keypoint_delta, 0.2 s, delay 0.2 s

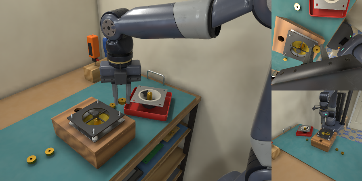R -40 347 505, 1 100 0, 100 -1 7, 25. Camera 511, 0 53 85, 100 0 0

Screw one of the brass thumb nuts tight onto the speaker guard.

R489502488524499501475499503
